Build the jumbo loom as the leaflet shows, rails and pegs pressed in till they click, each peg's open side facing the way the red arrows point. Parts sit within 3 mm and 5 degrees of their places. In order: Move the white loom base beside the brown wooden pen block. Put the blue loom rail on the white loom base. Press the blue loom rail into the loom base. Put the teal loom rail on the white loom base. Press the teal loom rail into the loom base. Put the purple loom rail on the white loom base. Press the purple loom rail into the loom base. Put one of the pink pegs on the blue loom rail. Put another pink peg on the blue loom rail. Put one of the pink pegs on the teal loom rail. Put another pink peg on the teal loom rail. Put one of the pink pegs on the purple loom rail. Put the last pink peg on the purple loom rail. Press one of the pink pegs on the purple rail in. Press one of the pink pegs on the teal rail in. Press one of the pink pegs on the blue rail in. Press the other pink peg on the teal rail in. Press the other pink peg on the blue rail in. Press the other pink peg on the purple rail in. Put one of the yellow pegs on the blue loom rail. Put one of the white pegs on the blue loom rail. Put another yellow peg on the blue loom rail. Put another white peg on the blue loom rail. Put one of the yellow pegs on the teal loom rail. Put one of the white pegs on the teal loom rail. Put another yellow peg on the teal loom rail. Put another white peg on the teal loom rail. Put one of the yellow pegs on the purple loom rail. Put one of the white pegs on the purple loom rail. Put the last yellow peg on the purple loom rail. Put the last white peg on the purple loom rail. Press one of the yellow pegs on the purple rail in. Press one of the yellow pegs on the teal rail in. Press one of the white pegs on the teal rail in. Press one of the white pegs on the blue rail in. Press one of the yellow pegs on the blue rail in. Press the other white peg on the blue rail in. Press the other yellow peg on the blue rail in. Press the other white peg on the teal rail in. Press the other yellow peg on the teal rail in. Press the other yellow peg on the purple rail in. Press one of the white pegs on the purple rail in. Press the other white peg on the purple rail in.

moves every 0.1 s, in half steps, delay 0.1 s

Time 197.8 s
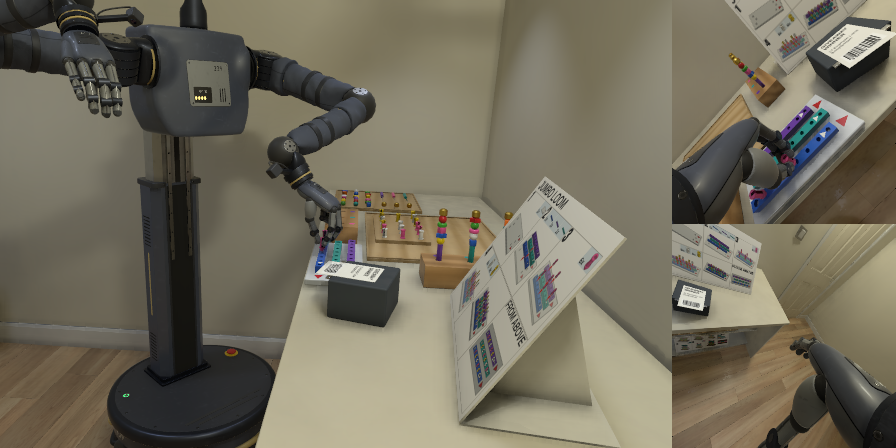C516 R400518472500600500559500419096t515470613i521623613m504624614r487624610l471618591e308488506 L494590536500600502404500526002t515461624i524444626m506444625r490458556l478458551e514515603

L499504498492508493500
L499504498494508495500
L500504500
L502504499499502498500
L500504500
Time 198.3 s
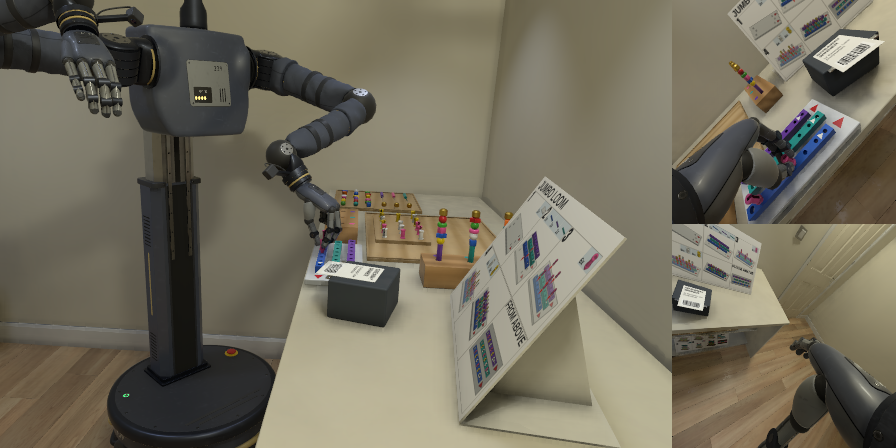C516 R400518472500600500559500419096t515470613i521623613m504624614r487624610l471618591e308488506 L494591535505600496405505532002t515461624i524444626m506444625r490458556l478458551e515516604

L500502500
hold
hold
L500504500
hold
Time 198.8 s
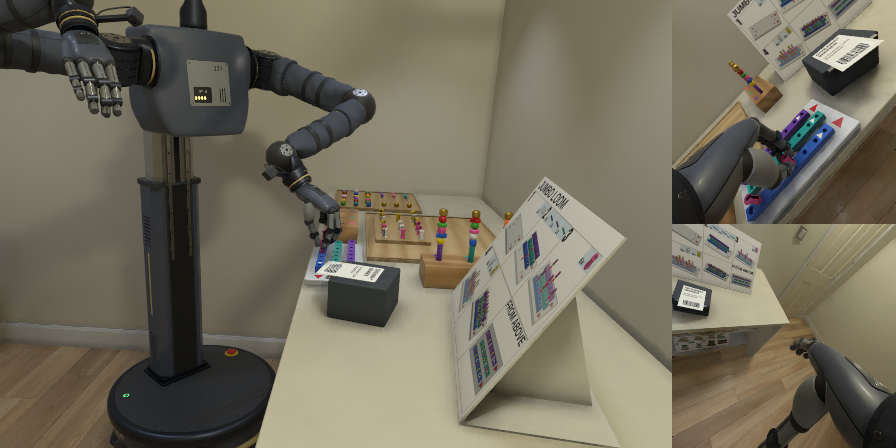C516 R400518472500600500559500419096t515470613i521623613m504624614r487624610l471618591e308488506 L494591535505600496405506532002t515461624i524444626m506445625r490458556l478458551e515516604

hold
L501500502t500495499i499504499
Lt500498500i500501500m500501500
Lt500501500i500499500m500499500
Lt500502500i500498500m500498500
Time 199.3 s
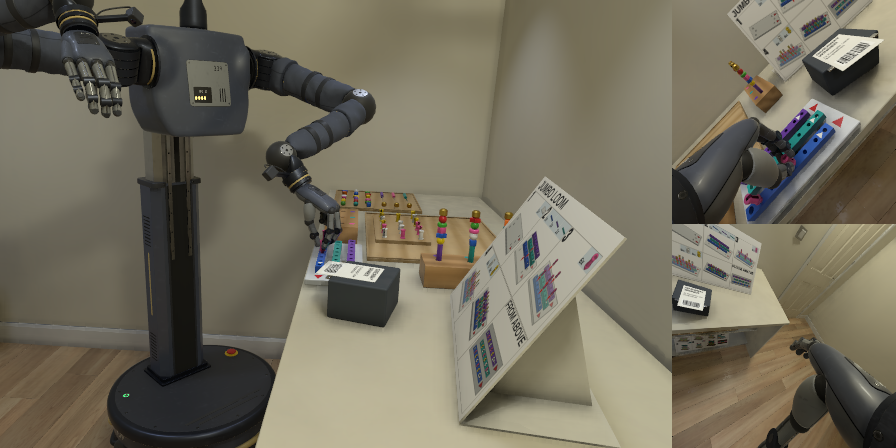C516 R400518472500600500559500419096t515470613i521623613m504624614r487624610l471618591e308488506 L494591535505600496405506532003t515462624i524444626m506445625r490458556l478458551e515516604

Lt500503500i500496500m500496500
Lt500504500i500496500m500495500
Lt500505500i500495500m500494501r500500503l501502502
Lt500504500m500496500r500501504l500501503
Lt500503500m500498500r500500505l500502506
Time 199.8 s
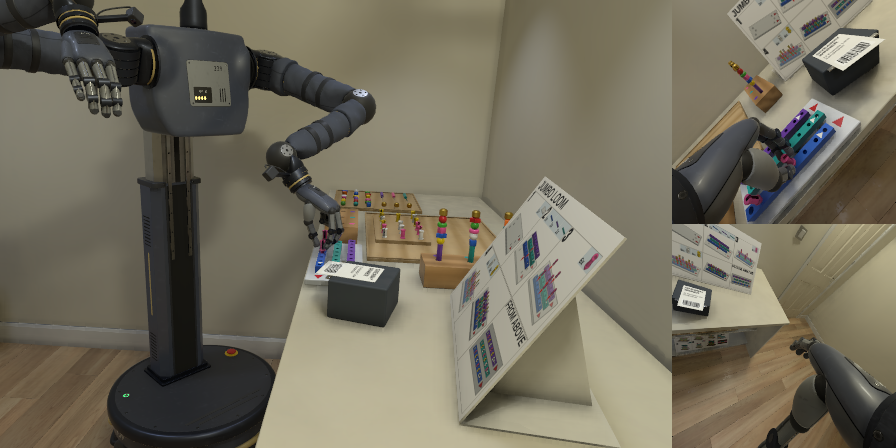C516 R400518472500600500559500419096t515470613i521623613m504624614r487624610l471618591e308488506 L494592535505600496405506532013t515467624i524438626m506439625r490458557l478459552e515516604

Lr500500504
L500496500r500500503l500500503
L499486498r500500502l501500502
L500476497r500500502
L499468498
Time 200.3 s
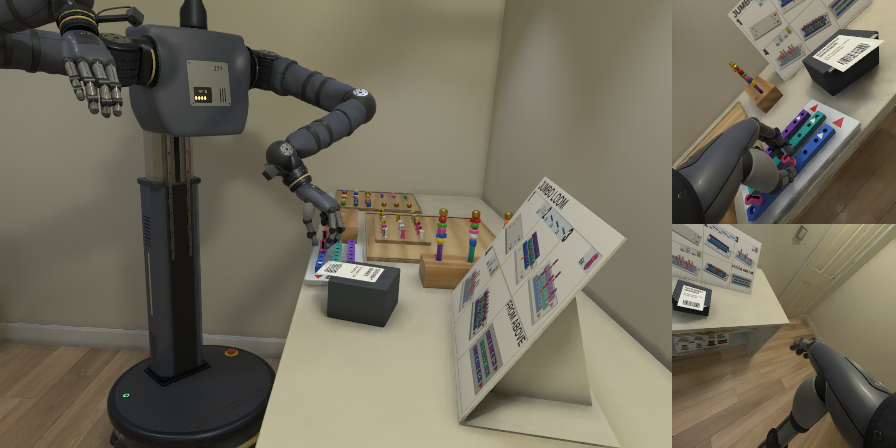C516 R400518472500600500559500419096t515470613i521623613m504624614r487624610l471618591e308488506 L494590535505600496405506532018t515469624i524436626m506437625r490458563l478460558e515516604

L498464501r500501501l500500501e506476498
L498462501r500501501
L498462501
L498476501r500501501
hold
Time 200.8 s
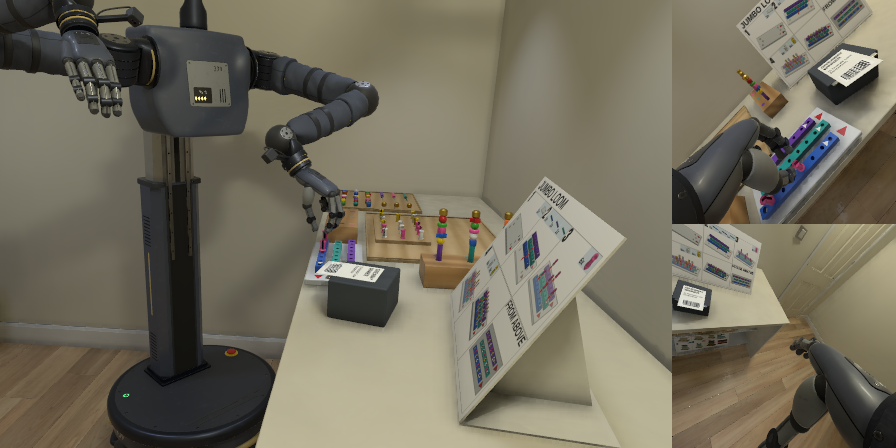C516 R400518472500600500559500419096t515470613i521623613m504624614r487624610l471618591e308489506 L494581535505600496405506532018t515469624i524436626m506437625r490459565l478461559e516510604

hold
hold
L500500500e500508503
Le499528511
Le498542517
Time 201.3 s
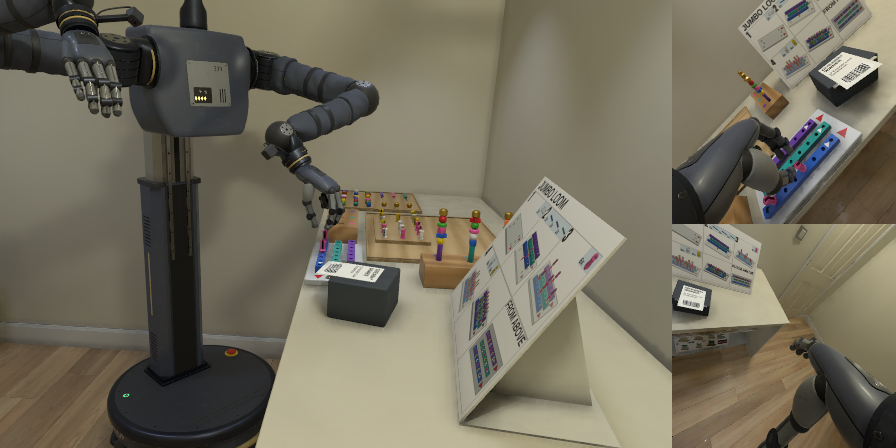C516 R400518472500600500559500419096t515470613i521623613m504624614r487624610l471618591e308489506 L494580535505600496405506532018t515469624i524436626m506437625r490460566l478461559e517511605

Le495546516
hold
Le496516505
hold
hold
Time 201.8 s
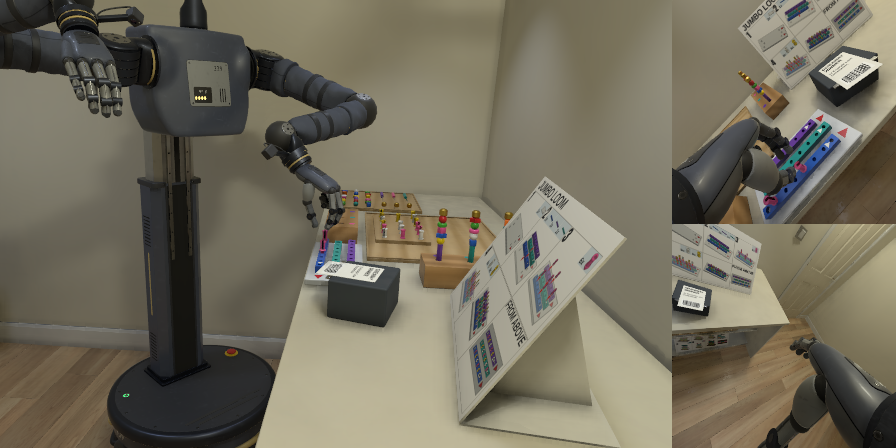C516 R400518472500600500559500419096t515470613i521623613m504624614r487624610l471618591e308488506 L494580535505600496405506532018t515469624i524436626m506437625r490460566l478461559e516519608

hold
L513502517500506500500
L530504535500514500500t500503500i499498499m500497500
L548506559501522502500e540480582
L557506577501528502500i500498500e545470609
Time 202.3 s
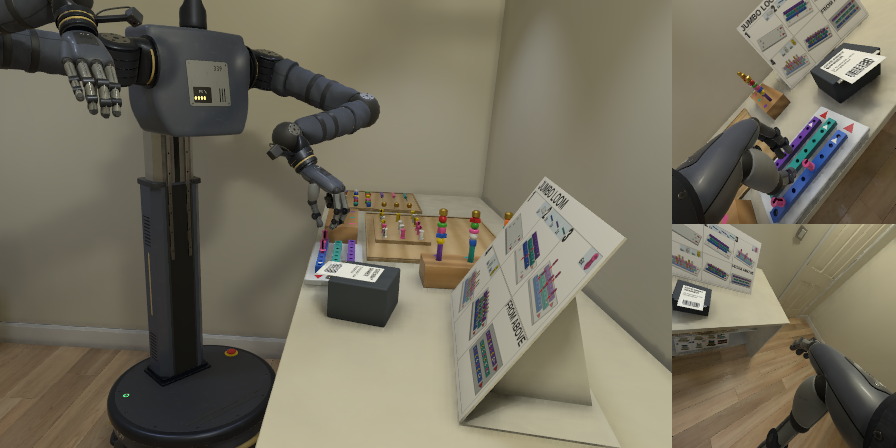C516 R400518471500600500559500419096t515470613i521623613m504624614r487624610l471618591e308488506 L498580540505600496408506538020t515471624i524435625m506435625r490460566l478461559e518519613

L560504588501530502500e540468625
L558502589501530502500e529468634
L558504589501530502500e516466636
L558506589502530503500e503464636
L561508589502532503500e491464633
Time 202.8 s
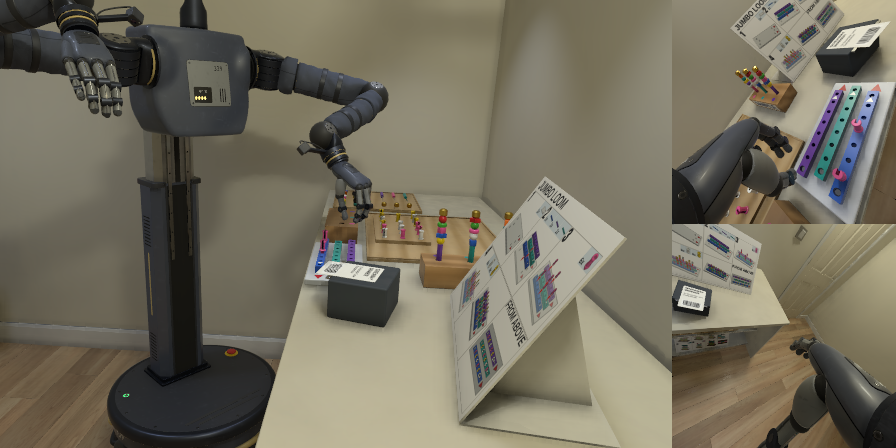C516 R400518472500600500559500419096t515470613i521623613m504624614r487624610l471618591e308488506 L513582563502600497422504562023t515472624i524434625m506434625r490460566l478461559e527510646

L564510590501530502500e480466626
L564508587501530502500e472466612
L563508583503530500500
L558512576503530500500
L549520571501528502500
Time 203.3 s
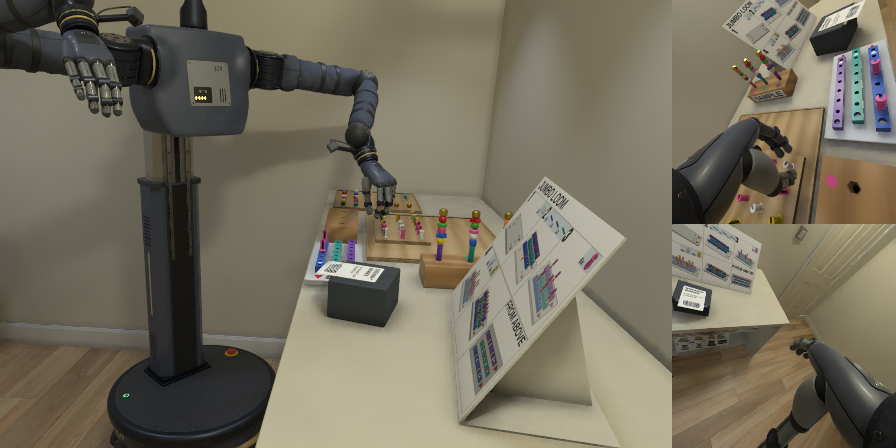C516 R400518472500600500559500419096t515470613i521623613m504624614r487624610l471618591e308488506 L530584587501600499443501582023t515472624i524434625m506434625r490460566l478461559e521501678

L536530550501524502500
L521542531503522500500
L511542514502518499500
L504534505500512500500
L498520501500506500500
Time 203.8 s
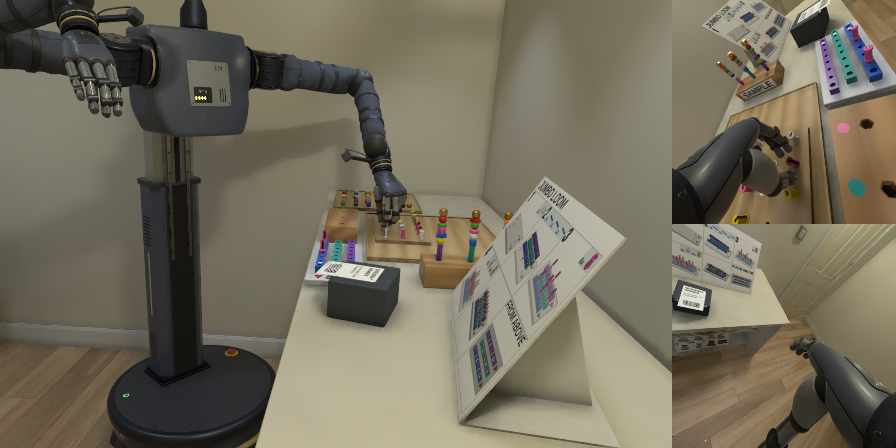C516 R400518472500600500559500419096t515470613i521623613m504624614r487624610l471618591e308488506 L537593597500600500460500592023t515472624i524434625m506434625r490460566l478461559e517500685

hold
hold
hold
L502504499
L500510497t500496500i500505500m500504500
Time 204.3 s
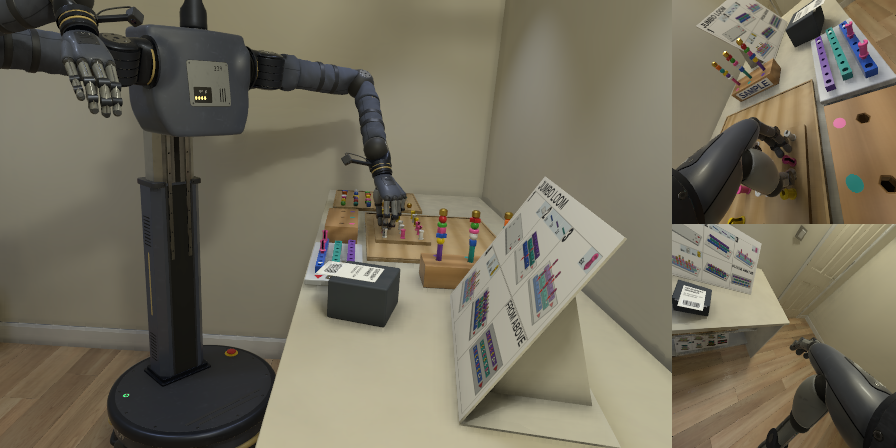C516 R400518472500600500559500419096t515470613i521623613m504624614r487624610l471618591e308488506 L536595597500600500462500592023t515472624i524434625m506434625r490460566l478461559e518500684

Lt500495500
L500504500i500506500m500504500
Lt500496500i500506500m500504500
Lt500496500i500506500m500504500
Li500506500m500505500
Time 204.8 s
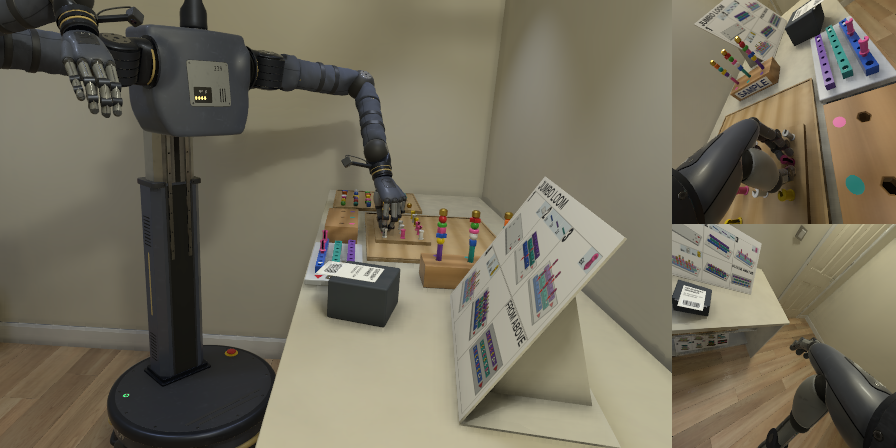C516 R400518472500600500559500419096t515470613i521623613m504624614r487624610l471618591e308488506 L536596597500600500462500592011t515467624i524442626m506440625r490460566l478461559e518501683

Lt500496500i500506500m500505500
Lt500496500i500505499m500505500
L500498500t500499500i499502499m500501500
L500492500t501495498i499503498m500502498r500500499l501500499
L501482502t501491497i498504499m500503498r500500497l501500497
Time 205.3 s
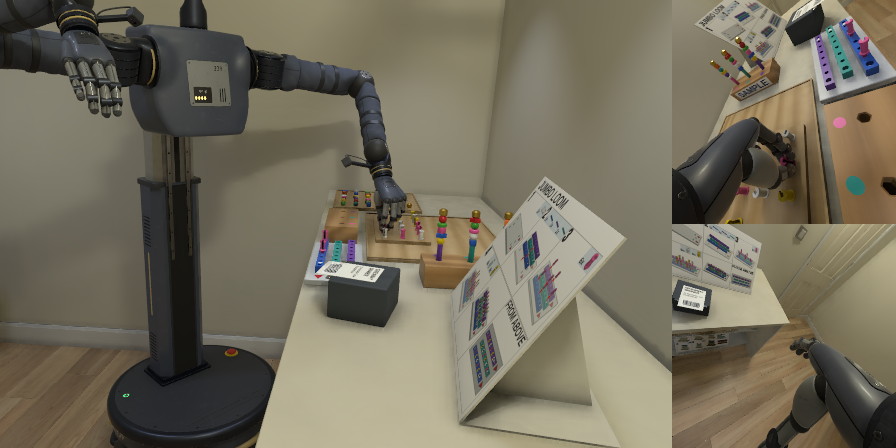C516 R400518472500600500559500419096t515470613i521623613m504624614r487624610l471618591e308488506 L536596596500600500462500592004t515465625i524447626m506444626r490460566l478461559e518501683

L501472502500492500500i499504499
L498464501500482500500m500504498r500500497l501500497
L492456493500472500500t501493498r500500497
L489454483500466500500t501495499i499503499m500504499l500500498
L480466465500462500500t501494498r500499497l500500498e515500473
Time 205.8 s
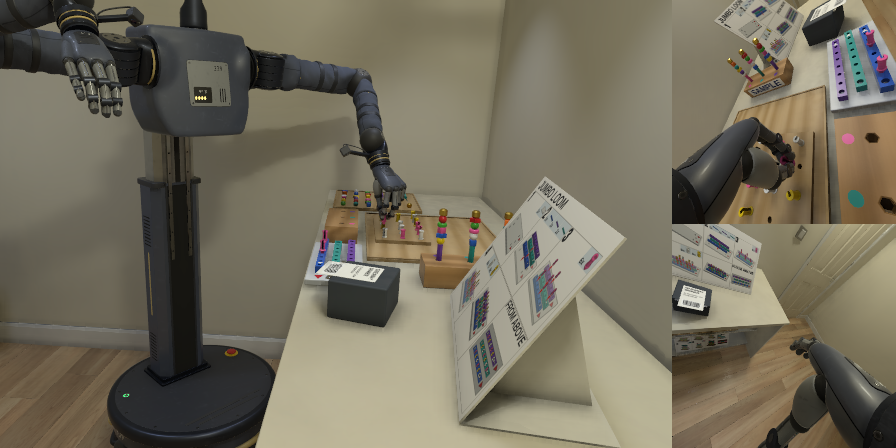C516 R400518472500600500559500419096t515470613i521623613m504624614r487624610l471618591e308488506 L536587596500600500448500585002t515463624i524448626m506444625r490460561l479461555e516500687

L474484449500462500500t501493498l500499498
L471494439500462500500t501492498i499504499m499504498r500499498
L465500438500462500500t501492497r500499498l500499498
L463500438502462499500r500499498
L461500436500462500500i499504498l500499498
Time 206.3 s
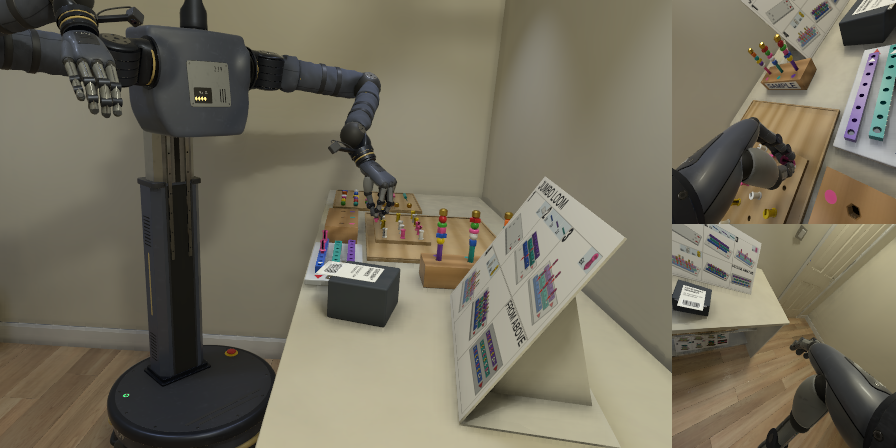C516 R400518471500600500559500419096t515470613i521623613m504624614r487624610l471618591e308489506 L529584583500600499424500565002t515463624i524448626m506444625r490459558l479459553e523503673

L461500436499462498500m500504498r500499499
L463502438502462499500e510526392
L461504439502462499500t500493498i499503499r499499499e502524388
L461502439500462500500t500492498e493526392
L461500442500462500500e485530398
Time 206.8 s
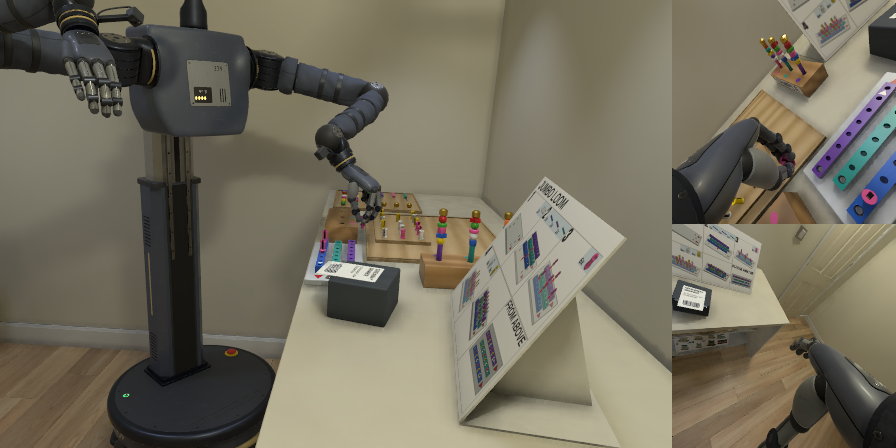C516 R400518472500600500559500419096t515470613i521623613m504624614r487624610l471618591e308488506 L518584565501600500405501530002t515463624i524448625m506444625r490458556l478458551e527510645

L462498441502462499500e478528399
L465498438502462499500m500505498e472526401
L468500439500462500500e466524406
L469500440500462500500
L471502442502462499500
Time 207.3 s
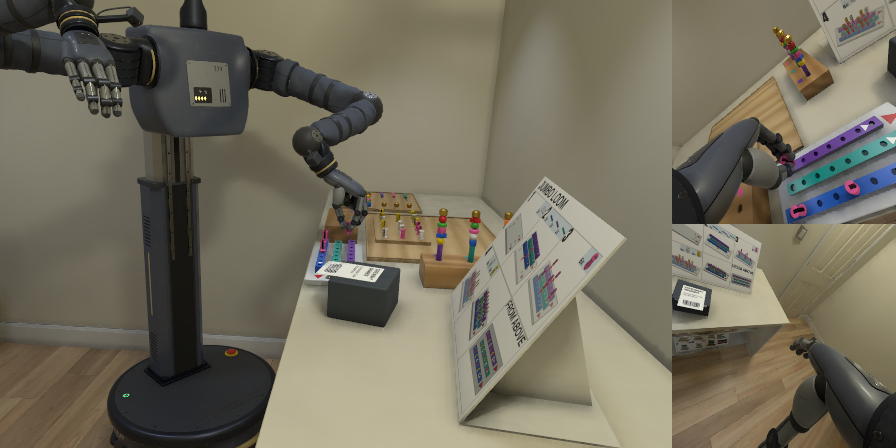C516 R400518471500600500559500419096t515470613i521623613m504624614r487624610l471618591e308489506 L509584548501600500400501495001t515463624i524448626m506444625r489458556l478458551e521518619

L474510449500462497500
L477518460499464498500
L485524477500470500500
L494526489500478500500
L499518498
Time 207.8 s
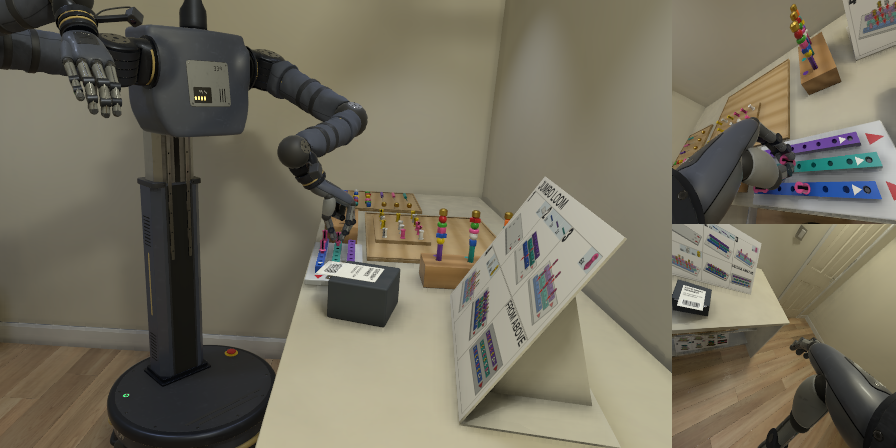C516 R400518471500600500559500419096t515470613i521623613m504624614r487624610l471618591e308489506 L503588538501600502407502464001t515463624i524448626m506444625r489458556l478458551e509525601

hold
hold
hold
L500504497503492500500
L500508497507484500500
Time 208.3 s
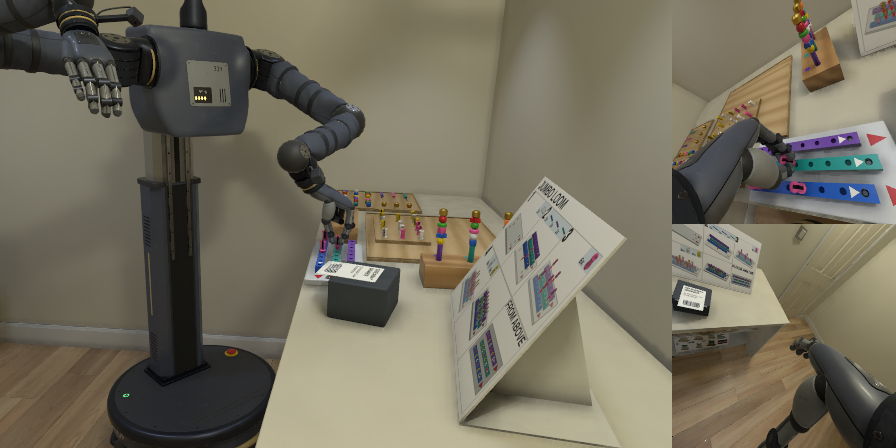C516 R400518472500600500559500419096t515470613i521623613m504624614r487624610l471618591e308489506 L503590538502600501408502461001t515463624i524448626m506444625r489458556l478458551e508526600

L498508497
L499506498502496499500
hold
hold
L500502500
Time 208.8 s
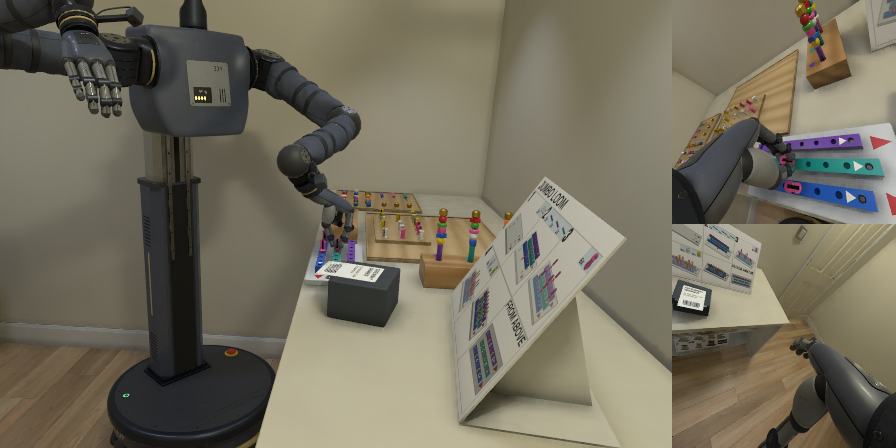C516 R400518472500600500559500419096t515470613i521623613m504624614r487624610l471618591e308489506 L503591537502600504411503454001t515463624i524448626m506444625r489458556l478458551e505528597

hold
hold
hold
L501502502
hold
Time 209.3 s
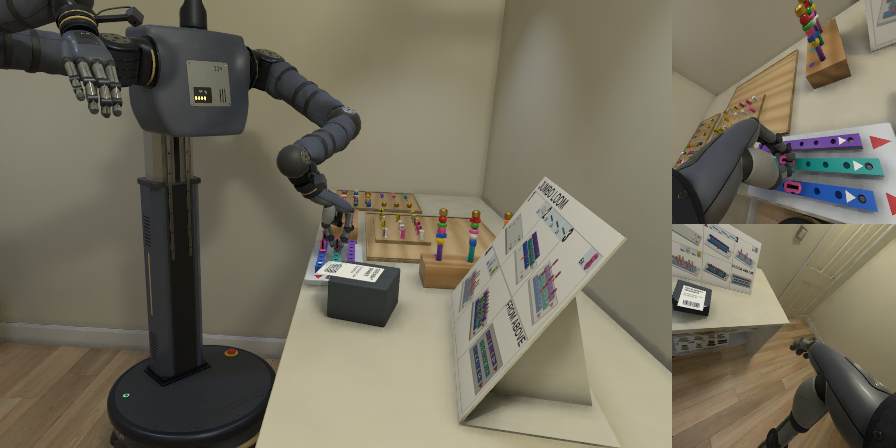C516 R400518472500600500559500419096t515470613i521623613m504624614r487624610l471618591e308489506 L503591537502600504411504455001t515462624i524448626m506444625r489458556l478458551e505528597

hold
L498500501t500495498i499502499m500504498
Lt500498500i500501500m500501500
Lt500501500i500499500m500499500
Lt500502500i500498500m500498500
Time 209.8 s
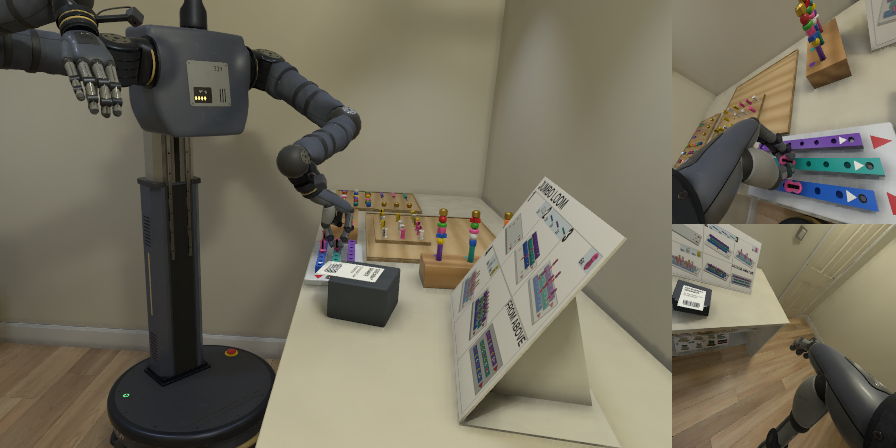C516 R400518472500600500559500419096t515470613i521623613m504624614r487624610l471618591e308489506 L503591537502600504411504455003t515463624i524448626m506444626r489458556l478458551e505528597

Lt500503500i500496500m500497500
Lt500504500i500496500m500496500
Lt500501500i500496500
Lm500498500
Lt500501500i500494500m500497500r500501501l500501501
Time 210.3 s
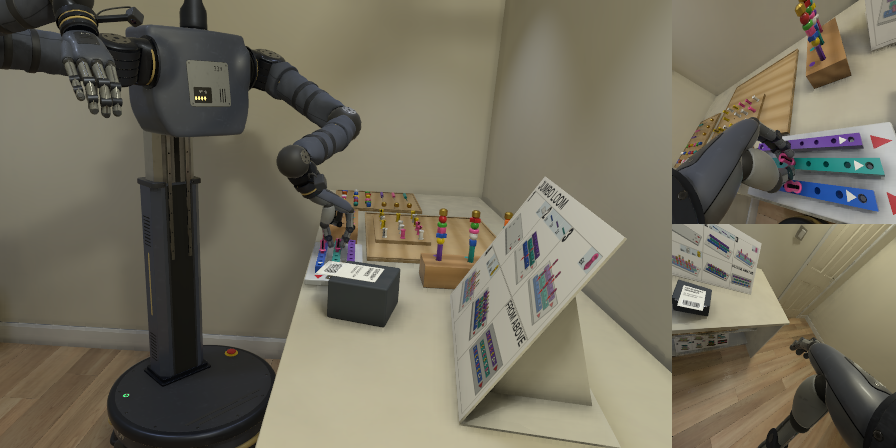C516 R400518472500600500559500419096t515470613i521623613m504624614r487624610l471618591e308489506 L503592537502600504411503455011t514467624i524443625m506439626r489458556l478458551e505528597

L500496500t500502500i499492499m500497499r500501504
L498492501t500503500l501502505e505486496
L498486501i500498500r500501507l501501504e506482495
L500480503501498502500m500501500e508480497
L507474510501494502500r500501504l500500502e514474502
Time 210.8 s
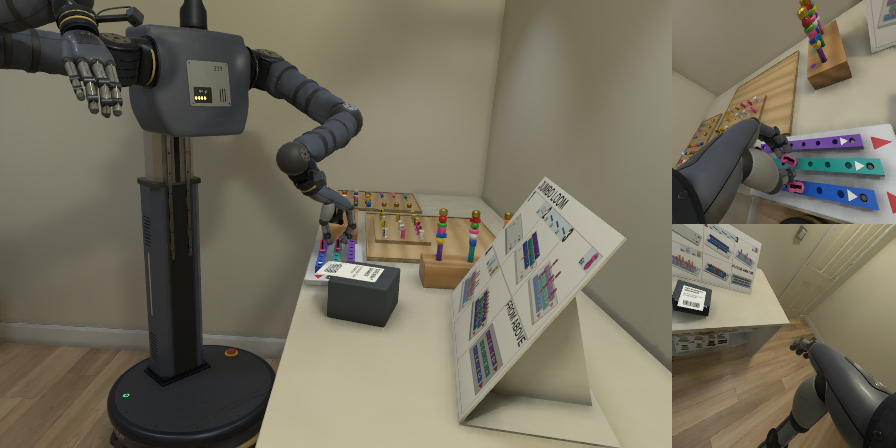C516 R400518472500600500559500419096t515470613i521623613m504624614r487624610l471618591e308488506 L503590537502600504411504455018t514469624i523435625m506436625r490459561l478461555e506526597

L519470518500488500500t501503500i500499500m500498500e522466509
L541478537498482501500r500500502l500500502e534464524
L560488555498478501500e545454539
L573496570498476501500t500501500l501500502e548458554
L581498576497474500500e547472568
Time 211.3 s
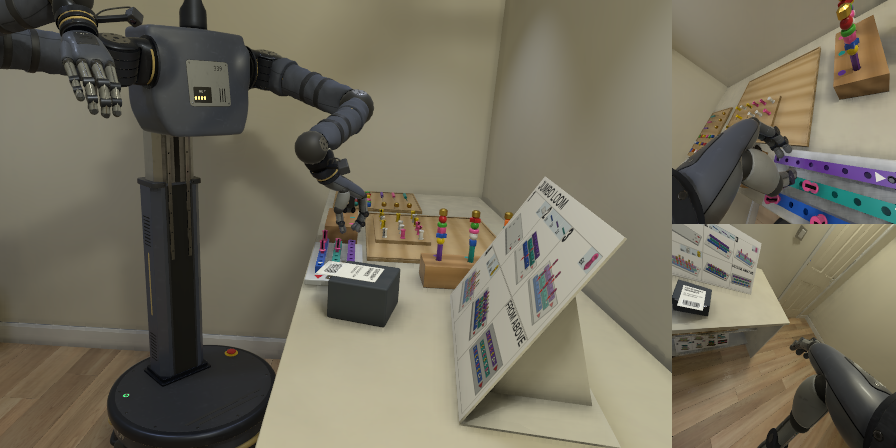C516 R400518471500600500559500419096t515470613i521623613m504624614r487624610l471618591e308488506 L512584547501600504419503442022t515472624i524435625m506434625r490460566l478461558e513516602

L582498584497472500500e541488577
L580498585498472501500e535492579
L582500584500472500500e530488578
L582500584500474500500
L577504577499474498500
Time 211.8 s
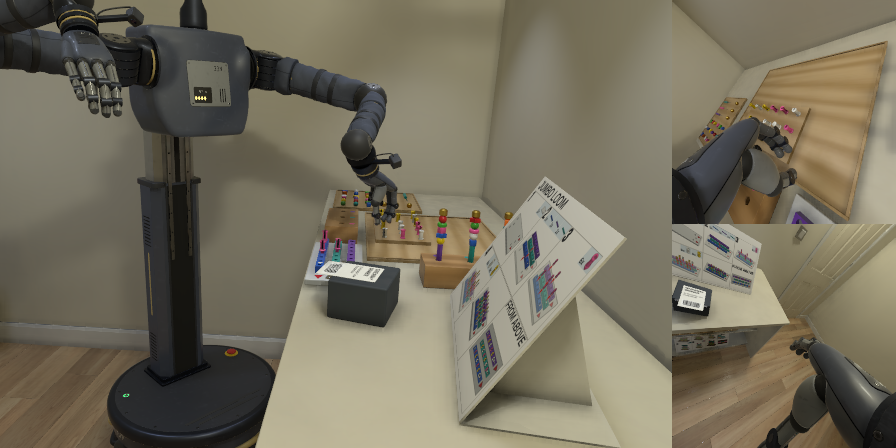C516 R400518472500600500559500419096t515470613i521623613m504624614r487624610l471618591e308488506 L534584569500600502436501423023t515472624i524435625m506434625r490460566l479461559e523512622

L568510569497476500500
L552526551499478498500
L534540532499480498500
L518546514499484498500
L507542502500488500500
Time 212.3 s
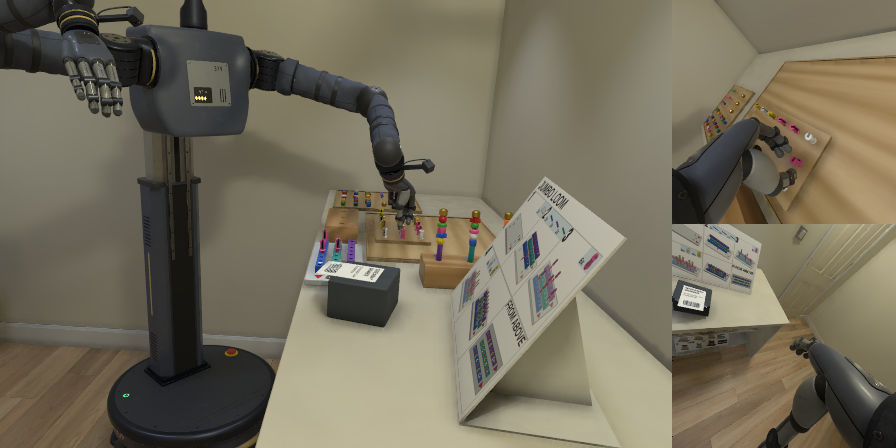C516 R400518472500600500559500419096t515470613i521623613m504624614r487624610l471618591e308489506 L548589583500600500452500412023t515472624i524435625m506434625r490460566l479461559e526513634

L500526500500494500500
hold
hold
hold
L500504500e501494494
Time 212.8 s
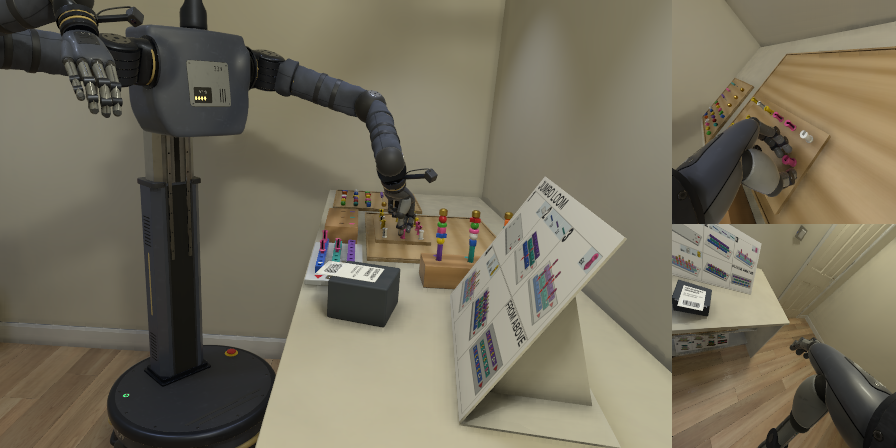C516 R400518472500600500559500419096t515470613i521623613m504624614r487624610l471618591e308489506 L548595584500600500457500410023t515472624i524435625m506434625r490460566l479461559e524517633

L500508500t500496500i500503500m500503500
Li500504500m500504500
L501502502t500496500i500504500
Lt500497500i500504500m500504500
Lt500497500i500504500m500504500
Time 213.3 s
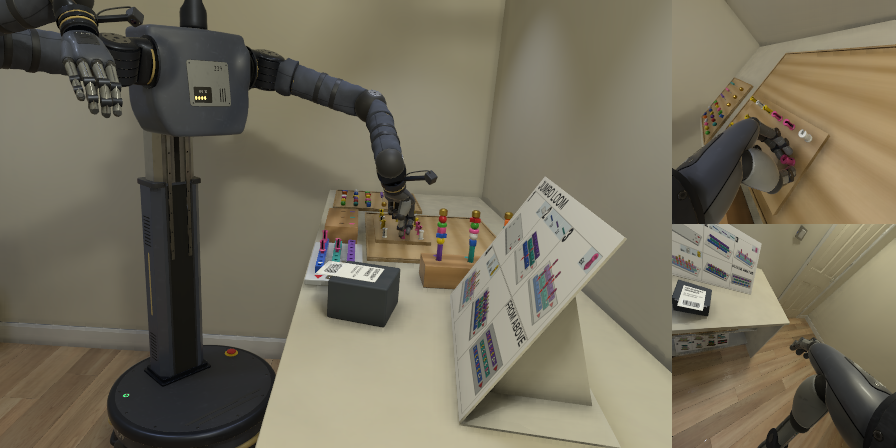C516 R400518472500600500559500419096t515470613i521623613m504624614r487624610l471618591e308488506 L549596584500600500457500410015t515468624i524439625m506438625r490460566l479461559e524516632

Lt500497500i500504500m500504500
Lt500497500i500504500m500504500
Lt500496500i500504500m500504500
Li500505500m500504500
Lt499501500i500505500m500499500
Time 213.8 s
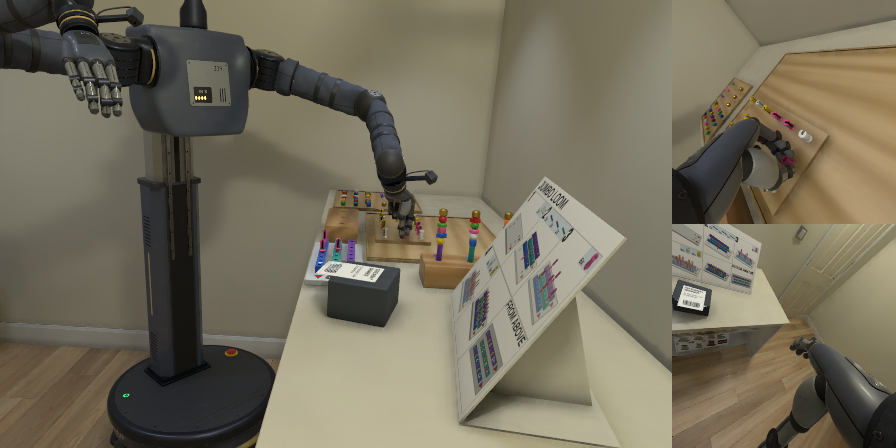C516 R400518472500600500559500419096t515470613i521623613m504624614r487624610l471618591e308488506 L549596584500600500457500410005t515464624i524444626m506443625r490460566l479461559e524516632

Lt500497499i499501499m500501499r500500499
Lt501491497i499502498m500503498r500500497l500500498
Lt501493498i499500499m500503499
L500492500i499502499m500503499r500500497l500500497
L500484500t500496499r500500497
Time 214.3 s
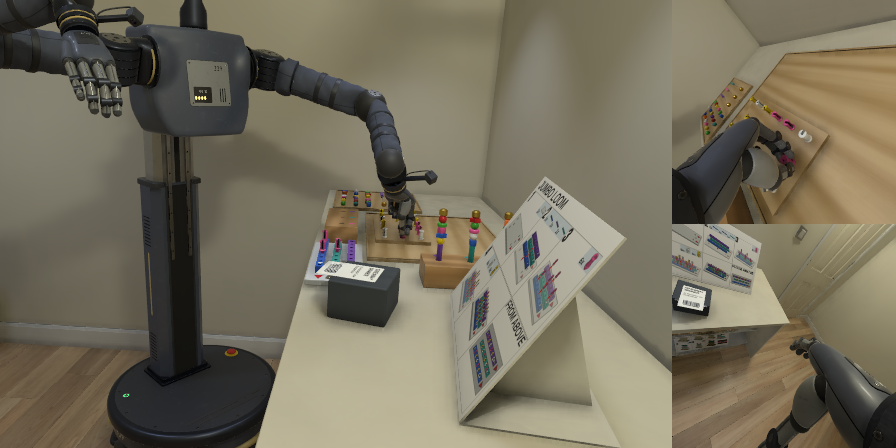C516 R400518472500600500559500419096t515470613i521623613m504624614r487624610l471618591e308488506 L549596584500600500457500410003t516462624i524445625m506443625r490460564l479461557e524516632

L499474498500508500500r500500497l501499498
L494468492500516500500r500500497l501499498
L483470475500526500500
L470476457500534500500
L458486442503538500500r500499498l500500499
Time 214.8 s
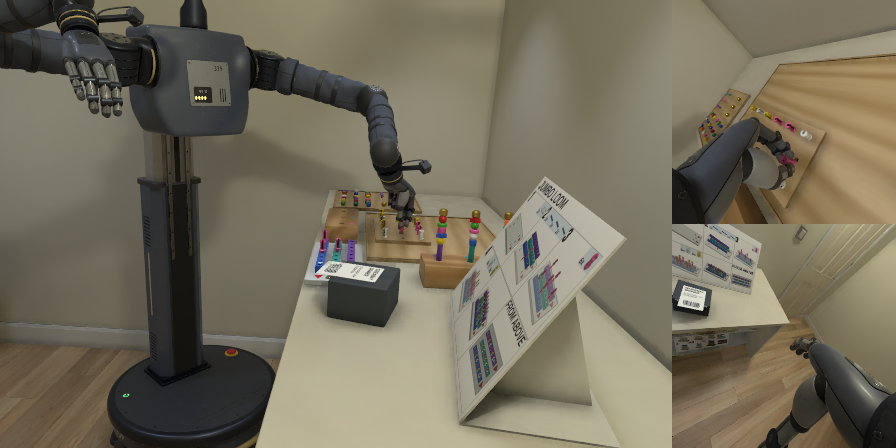C516 R400518472500600500559500419096t515470613i521623613m504624614r487624610l471618591e308488506 L546589580500600500444500417003t515463624i523445625m506444625r490460560l479460554e526513634

L452496434503538500500
L453500432500538500500e492494456
L453500432500538500500
L453500432500538500500
L449500433500538500500
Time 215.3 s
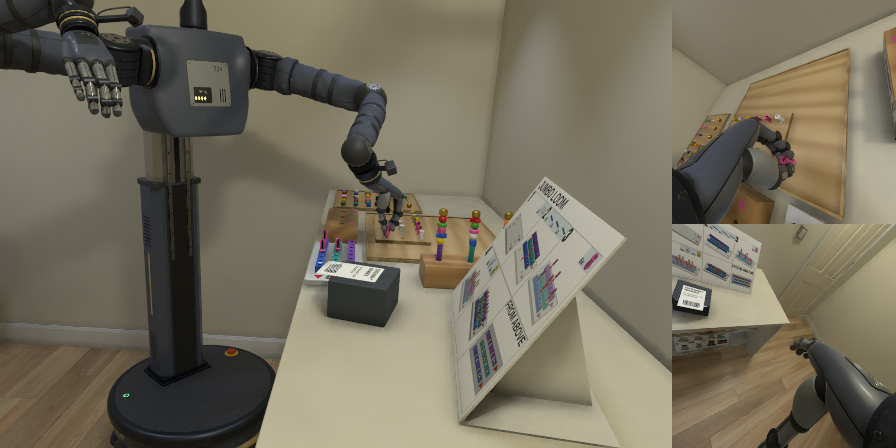C516 R400518472500600500559500419096t515470613i521623613m504624614r487624610l471618591e308489506 L534588562500600501419501442003t515463624i523445625m506444625r490459558l478460553e524512623

L449500433500538500500
L450500435500538500500e483494455
L450500435499538498500e481492452
L446500433499540498500
L445502431500540500500
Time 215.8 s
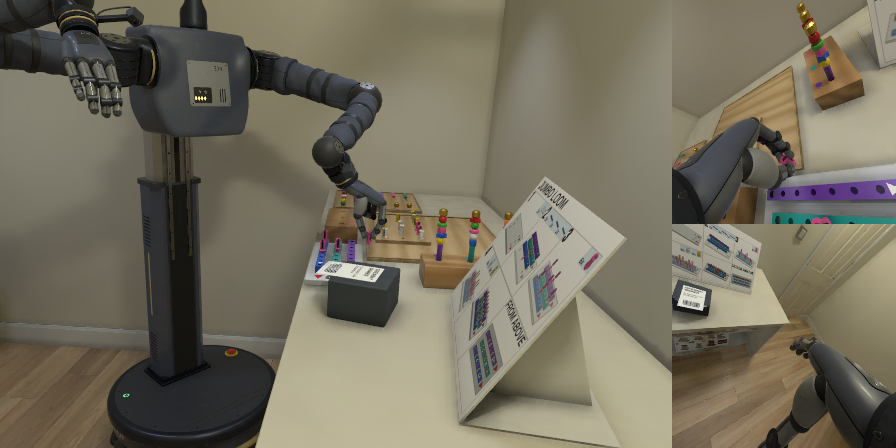C516 R400518472500600500559500419096t515470613i521623613m504624614r487624610l471618591e308489506 L521588544501600501403502474003t515463624i523445625m506444625r490459558l478460553e519512610

L448502432500538500500
L451502432500538500500e473496455
L452500431500538500500t500495498r500499500
L456498433500536500500t500494498m500504498r500499499
L459498440497534500500l500499499
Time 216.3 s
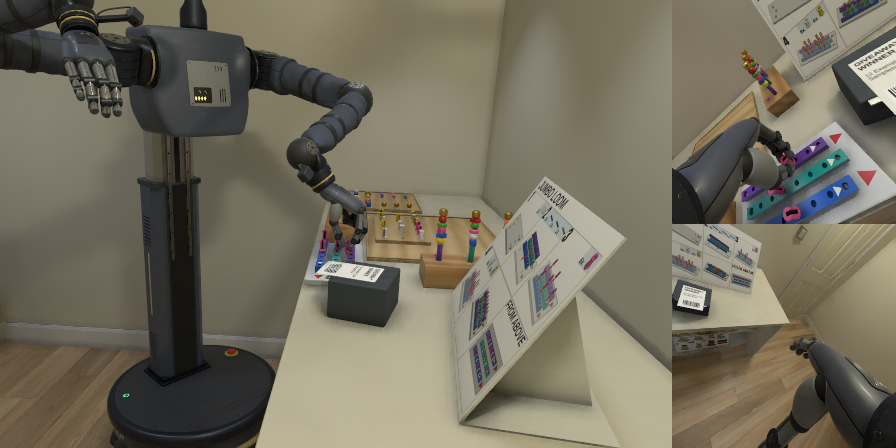C516 R400518472500600500559500419096t515470613i521623613m504624614r487624610l471618591e308489506 L507588525502600501401502510003t515463624i523445625m506444625r490459558l479460553e512512598

L470504457497528500500t500493498i500503499r500499499
L481510472500520500500r500499498l500499499
L495508486500510500500
L499504496l500500499
hold
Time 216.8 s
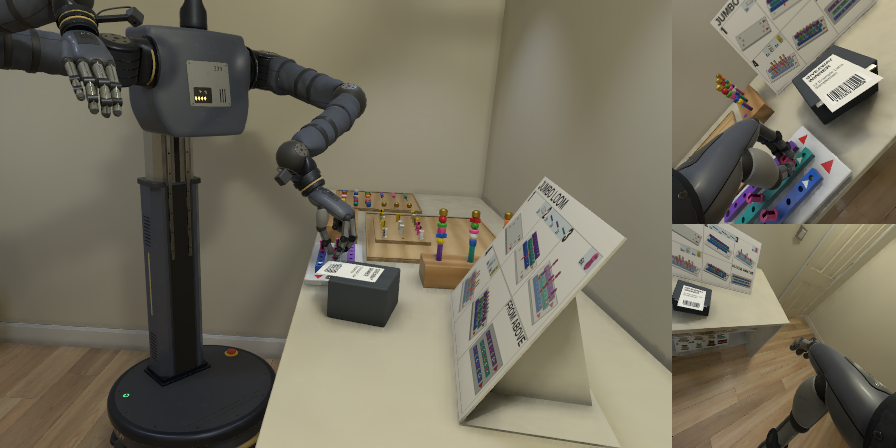C516 R400518472500600500559500419096t515470613i521623613m504624614r487624610l471618591e308489506 L502590516502600501404502529002t516462624i524445625m506444625r490457556l478458552e507513592

hold
L500502503499504498500
L499504506498508497500e506492505
L499506506
L500506503
